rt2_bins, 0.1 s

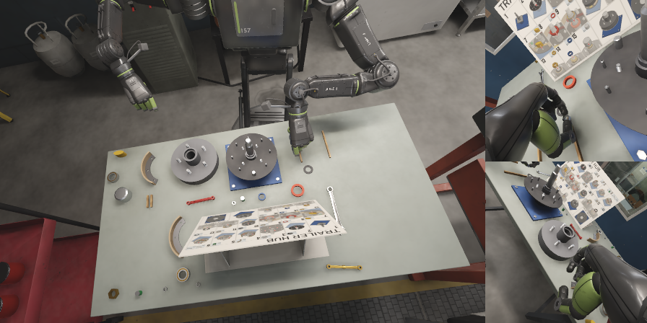R 321 -403 1013, 1 -1 -100, 77 64 0, 15, tips 17 26 106, 17 68 108, 6 44 74, -10 40 66, -21 39 60. L 438 135 923, 2 -2 -100, -97 -26 -1, 3, tips 18 -34 106, 19 -57 108, 6 -45 63, -10 -43 56, -22 -42 51. Base. Camera 857 77 1761, -39 -14 -91, -9 99 -11

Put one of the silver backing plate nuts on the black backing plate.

0 128 128 128 128 128 128 217 128 128 128 128 128 128 128 128 128 128 128 128 128 128 128 130 123 138 128 128 124 255 128 128 128 128 128 128 128 128 128 128 128 128 128 128 128 128 128 128
